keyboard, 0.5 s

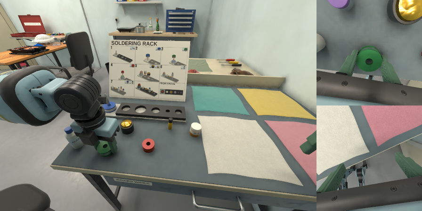R 404 245 134, 0 100 0, 94 0 -34, 110. L -173 347 222, 0 100 0, 98 0 -18, 48. Base. Head 20 38. Camera 1169, 0 61 79, 100 0 0

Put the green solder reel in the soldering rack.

L> a4 r78 w21 x5
